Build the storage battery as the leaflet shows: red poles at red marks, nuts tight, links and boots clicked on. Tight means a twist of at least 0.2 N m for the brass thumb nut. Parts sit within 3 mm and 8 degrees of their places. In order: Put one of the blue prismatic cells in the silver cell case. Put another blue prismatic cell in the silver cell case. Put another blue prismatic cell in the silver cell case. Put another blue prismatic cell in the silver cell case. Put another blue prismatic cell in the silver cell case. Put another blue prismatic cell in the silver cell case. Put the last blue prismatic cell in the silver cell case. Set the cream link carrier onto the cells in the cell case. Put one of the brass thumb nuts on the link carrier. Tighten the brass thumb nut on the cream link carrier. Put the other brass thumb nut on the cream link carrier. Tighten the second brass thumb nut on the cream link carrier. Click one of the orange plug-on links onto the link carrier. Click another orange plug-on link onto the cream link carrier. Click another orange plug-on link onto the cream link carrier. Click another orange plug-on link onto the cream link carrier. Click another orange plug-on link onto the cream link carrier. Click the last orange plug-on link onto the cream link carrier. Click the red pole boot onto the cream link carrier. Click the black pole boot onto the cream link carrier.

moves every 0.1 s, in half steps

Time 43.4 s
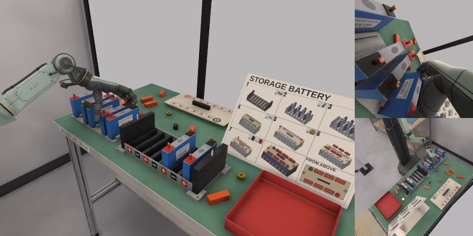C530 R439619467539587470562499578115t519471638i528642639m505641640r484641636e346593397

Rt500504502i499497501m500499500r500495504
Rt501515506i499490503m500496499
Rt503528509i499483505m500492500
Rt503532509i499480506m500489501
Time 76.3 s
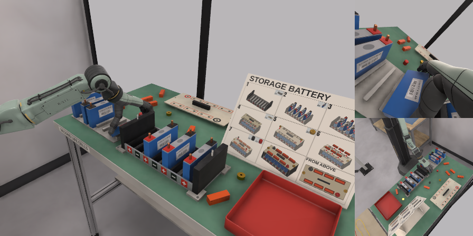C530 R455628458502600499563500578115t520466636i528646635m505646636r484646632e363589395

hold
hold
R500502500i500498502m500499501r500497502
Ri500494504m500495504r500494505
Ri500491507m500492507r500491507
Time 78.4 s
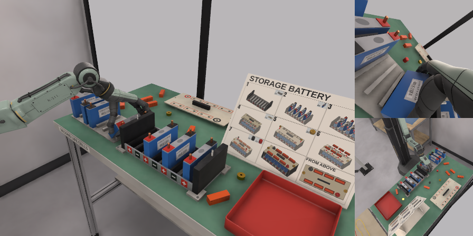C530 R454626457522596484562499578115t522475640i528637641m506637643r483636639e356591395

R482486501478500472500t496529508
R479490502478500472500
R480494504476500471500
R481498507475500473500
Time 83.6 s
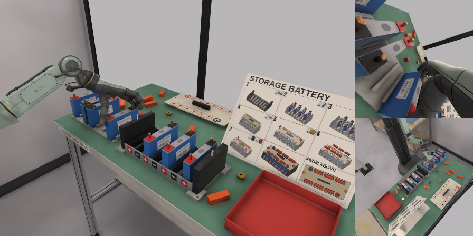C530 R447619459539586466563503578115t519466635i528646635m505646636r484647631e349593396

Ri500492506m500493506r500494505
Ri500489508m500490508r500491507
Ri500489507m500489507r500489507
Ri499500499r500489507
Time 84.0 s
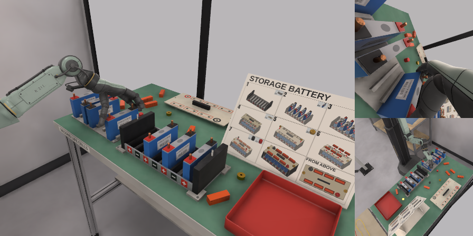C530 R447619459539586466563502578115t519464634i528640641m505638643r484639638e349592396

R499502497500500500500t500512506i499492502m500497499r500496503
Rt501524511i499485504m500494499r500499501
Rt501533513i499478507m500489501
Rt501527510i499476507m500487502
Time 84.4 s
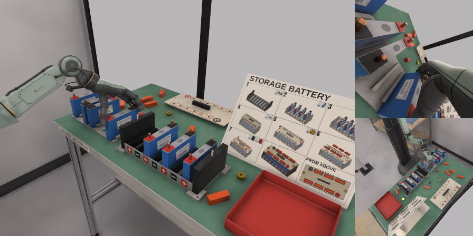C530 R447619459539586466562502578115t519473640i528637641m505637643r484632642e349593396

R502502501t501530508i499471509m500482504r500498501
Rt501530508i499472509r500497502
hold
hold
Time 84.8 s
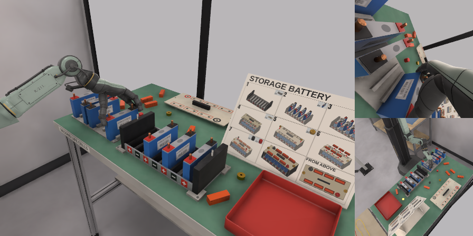C530 R447619459539586467562502578115t520474640i528638642m505636644r484630644e349593396

hold
Rt499527507i499470508m501482503
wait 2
R503502499t499525507i499469508
R503498499
R503492499
R502488501
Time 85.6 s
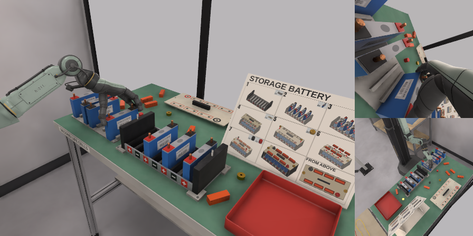C530 R447619459539586467562502578115t522474640i529637642m506636645r484629644e349593396

R500484500t496524507i498469508m500481503
R500482500
R500486500
Rt494524507i498469508
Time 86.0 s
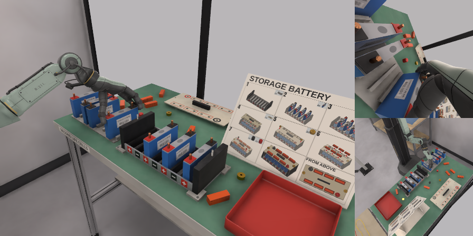C530 R448617459539586467562502578115t521473640i529637643m506635645r484629644e349592396

hold
hold
R500488500t494523506m500482503
R500478500
R498464499
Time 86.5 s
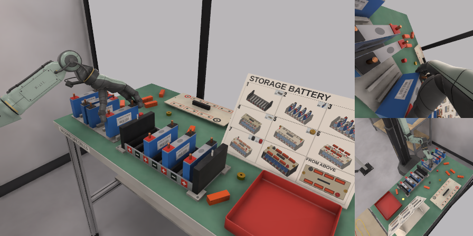C530 R448614459539586466562503578115t521473640i529637643m506635645r484629644e350592397

R498450499
R497440501t493521506i498468508m500481503
R497434501
R497434501
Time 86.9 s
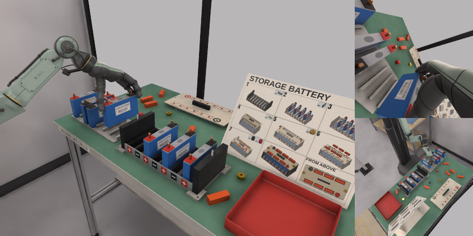C530 R447601459539586466562502578115t520473640i529636643m506635646r484629644e353591400

R500434500
R500440500
R500446500
R497456501
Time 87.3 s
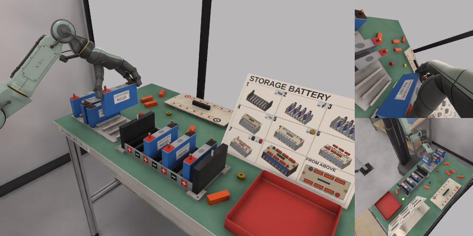C530 R448590459539586467562502578115t520473640i529636643m506635646r484629644e358589404

R497466501
R498482499t495522506i497467508m501480503
hold
hold
hold
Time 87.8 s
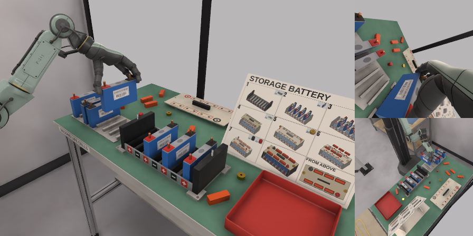C530 R448587459539586466562502578115t520473640i529636643m506635646r484629644e360588406

R507486494
R518476484503498499500
R543476465503498497500
R564484448504498495500t496522506i497466508
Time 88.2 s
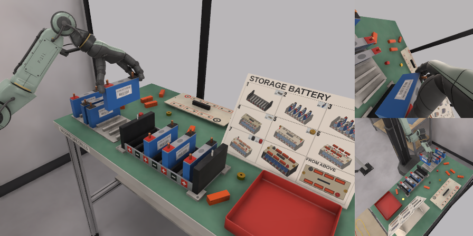C530 R451584456540586468562501579115t520473640i529636643m506635646r484629644e363587405

R573498441506496496500
R570514444506496496500
R557540451504498495500
R543566465504498495500
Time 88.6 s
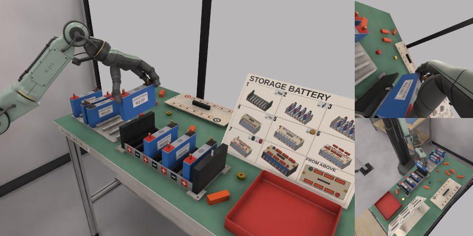C530 R468588443543586472560496580115t520473640i529636643m506635646r484629644e366587398

R523582478
R509580489
R502562496
R497540501
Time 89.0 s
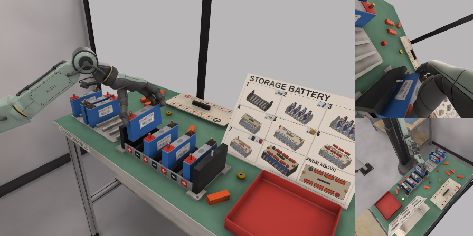C530 R472604439544586473560495580115t520473640i529636643m506635646r484629644e361590394

R497516503
R497502503
hold
hold
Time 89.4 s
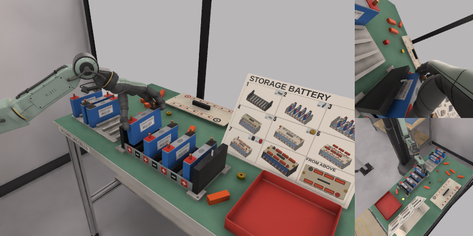C530 R472608440544586474559494580115t521473640i529636643m506635646r484629644e360590393

hold
hold
hold
R497494501
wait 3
R498506499502500501500
R498516499
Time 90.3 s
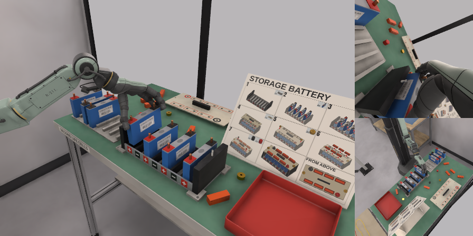C530 R472608440544586474559494580115t521473640i529636643m506635646r484629644e360590393

R496512498
R495502496
R495504496500502500500
R498512499497502501500
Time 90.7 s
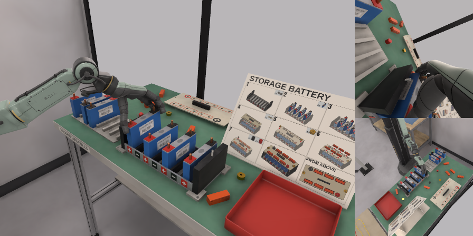C530 R472612439544586474560494580115t521473640i529636643m506635646r484629644e358591392

R502518505494500504500
R504520506493500506500
R504516506495500506500
R502512505
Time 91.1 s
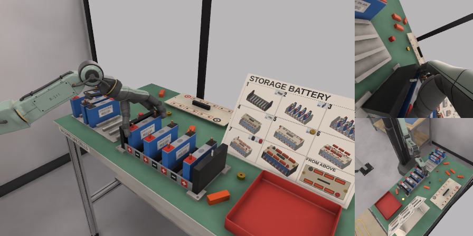C530 R473617440540587470560499580115t521473640i529636643m506635646r484629644e360590394

R498506504497500501500
hold
hold
R499504502t501519507i499474507m502485503
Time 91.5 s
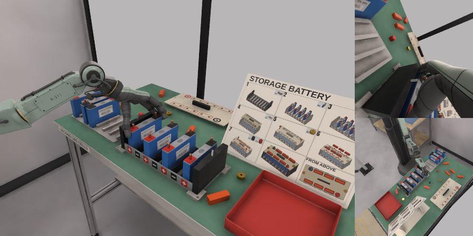C530 R473618440540587470560500580115t521473640i528636643m505634646r484629644e361590394

R498500504t497506502i499492503m501495501
R498482504t499500500i500501500m500500499
R498464504t499500499m500501499r500501499
R497456503t500499499i500501499r500502499
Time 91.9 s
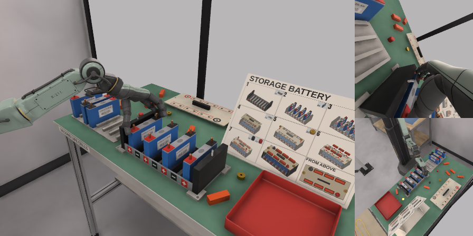C530 R473614441540586470560500580115t520472640i528637643m506635645r484629644e362590395

R496462500t500498498m500503498r500503498
R499478497t499497498i499504497m499506495r500509494
Rt499494496i499506494m499509492r500510493
Rt500494496i499507494m500508493r500513490
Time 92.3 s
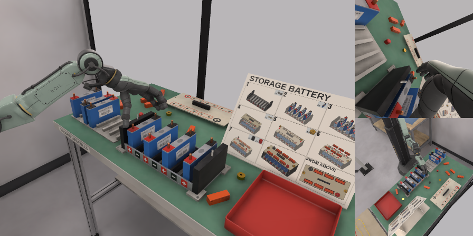C530 R473608440540586469560500580115t520469638i528640641m505640642r484636640e363589396

Rt500498498m500505496
Ri500502498r500505496
hold
hold
R502500501
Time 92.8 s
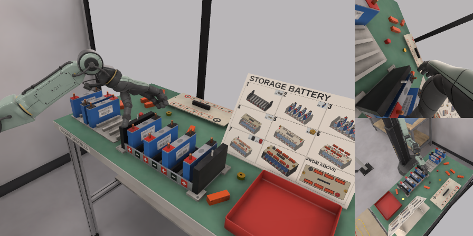C530 R473609440540586469560501580115t520466635i527645635m505646636r484646632e363589396

hold
hold
hold
R484500510
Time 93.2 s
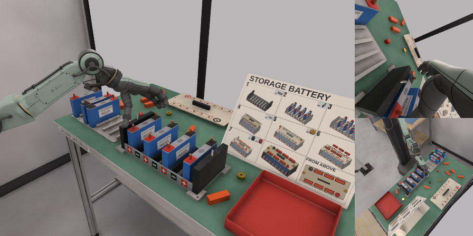C530 R473609440540586469560501580115t520466635i527645635m505646636r484646632e364589396

R466500526
R438500549
R416500567
R403500577499502497500
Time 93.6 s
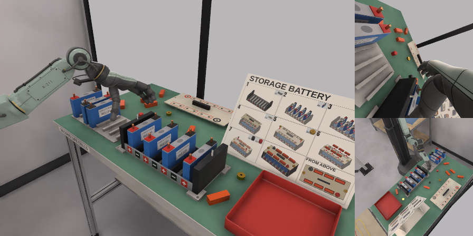C530 R460608451540586469560500580115t520466635i527645635m505646636r484646632e357591397

R400500580
R399502581
R399504581498502499500
R404506579
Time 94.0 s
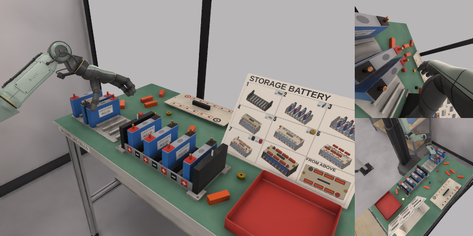C530 R435609471542585467562500579115t520466635i527645635m505646636r484646632e348592400

R411508574
R436510554
R461512533500500500500
R483510514
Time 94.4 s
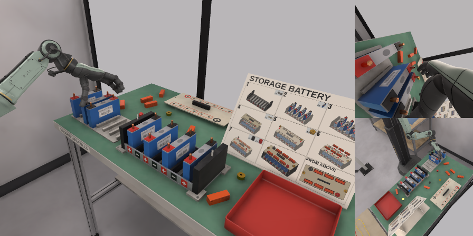C530 R423611482542584467562500578115t520466635i527645635m505646636r484646632e344592404

hold
hold
hold
R501516498
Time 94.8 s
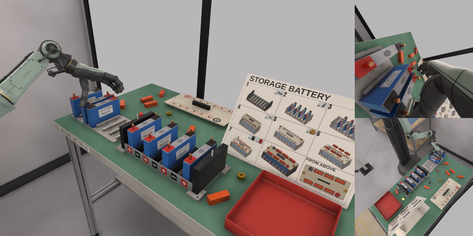C530 R423611482542585467562500578115t520466635i527645635m505646636r484646632e344592404

R502532496
R501536498
R500532500
R498522499
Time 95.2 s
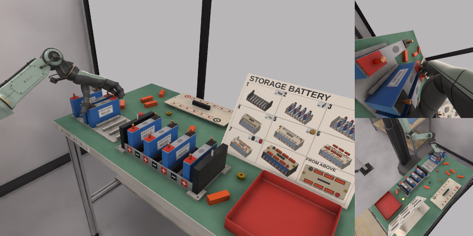C530 R423619481542585467562500578115t519466635i527645635m505646636r484646632e343592402

Rt500499500
Rt502500501
Rt502499500i500501500m500498502r500499501
R500502500500500500500t501499499m500494504r500495504
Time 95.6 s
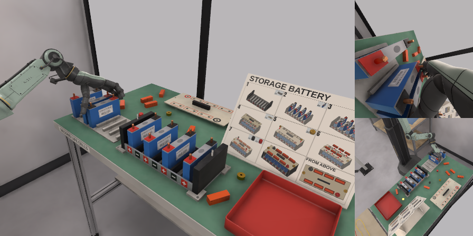C530 R423619481541585467562500578115t519464635i527646635m505646637r484646632e343592401

Rm500491506r500492507
Rm500490507r500490508
Rm500493505r500489507
Rt501507504i500495502m500500498r500499500
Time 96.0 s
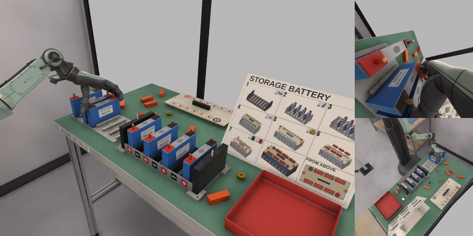C530 R423619482541585467562500578115t519462633i527647634m505639644r484635641e343592401

Rt501508505i500495503m500501497
Rt500508505i500494504m500499499r500503498
Rt500502501i501497502m500497501
R499504497
Rm500497501
hold
Rt500499500
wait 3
Rt500500499m500497501
hold
hold
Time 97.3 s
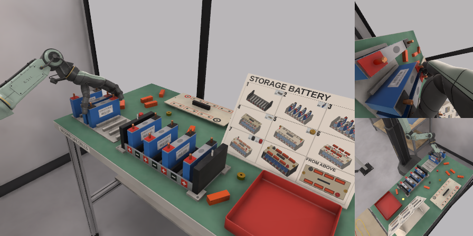C530 R423619482541585468562500578115t519470637i527643637m505639641r484637639e343592401

hold
Rm500496501
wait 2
R499500497504498506500t499499500i501498502
R499496497510498511500i501497502m500495502
R499496497507498508500t499502501i501495503m500493503r500499501
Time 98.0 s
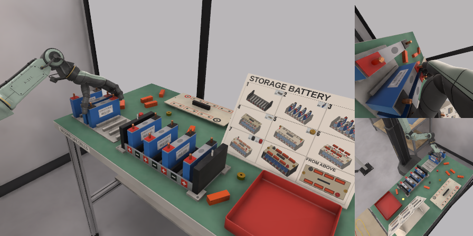C530 R423619482538588471562499579115t518470637i527641638m505638642r484637639e343592401

Rt500504502m500492503r500498502
Rt500505502i500497502m500494502
Rt500506502i500495502m501490503r500497502
Rt500506502i500494503m501489504
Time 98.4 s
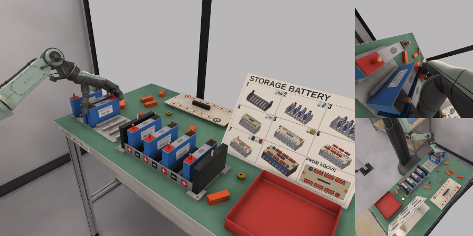C530 R422619482537589472561499579115t519474639i527640639m505638643r484635641e343593400

Rt499505502i500493504m501488504r500498501
Rt498505502i500493504
Rt498506502i500492503m500487503
hold
Rt498508503i500491504m501487503
hold
Rt498509503i499490504m501485503
hold
Rt499511504i499489504
hold
Rt499513504m501484503
hold
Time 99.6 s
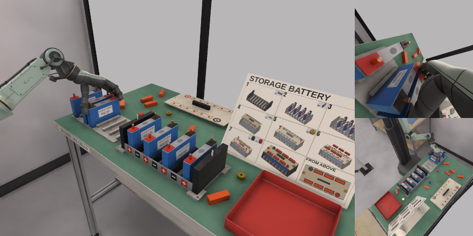C530 R422619482537589473561498579115t519475640i527639640m505637644r484632642e343593400

Rt499515504i500488504
hold
Rt498516505i499487505m501482504
R500498500
R501496498t498518505i499485505
R501494498
R498490499t498520506i499485505m501481503
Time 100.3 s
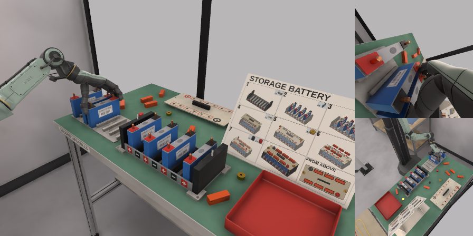C530 R422618481537589473561499579115t520476641i527638640m505637645r484632642e343593400

R500486500
R499482502t496522506i499484505m501481503
R499482502
Rt496524506i499483505m501480503
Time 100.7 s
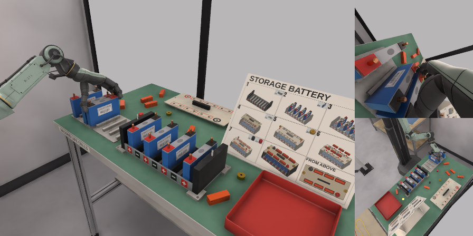C530 R422616481537589472561499579115t520475641i528638641m506636645r484632642e344592401

R498488499
R498490499t496526507i498482506m500479503
hold
hold
